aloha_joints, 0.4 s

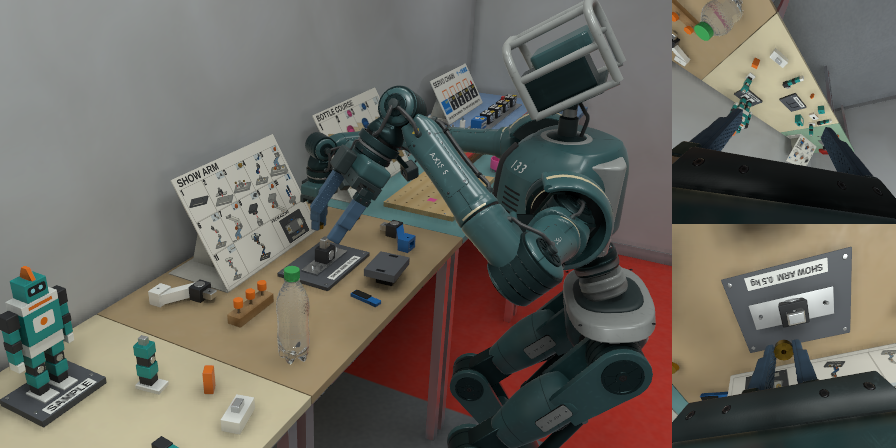R joints 83 27 -81 66 -98 91 -122, 586 -178 105, 3 1 -100, 33 94 2, 24. L joints 120 74 -77 103 79 -107 47, 441 442 405, 52 24 -82, -42 91 0, 110. Torso joints 275. Base. Camera 245 1434 861, 16 -89 -42, -98 -18 0
[2.101, 1.290, -1.350, 1.805, 1.387, -1.870, 0.824, 1.00, 1.457, 0.470, -1.415, 1.154, -1.713, 1.595, -2.136, 0.22, 0.275, 0.000, 0.000, 0.000]

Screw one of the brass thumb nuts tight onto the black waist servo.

[2.101, 1.289, -1.350, 1.805, 1.387, -1.869, 0.823, 1.00, 1.460, 0.285, -1.445, 1.052, -1.716, 1.575, -2.462, 0.00, 0.275, 0.000, 0.000, 0.000]
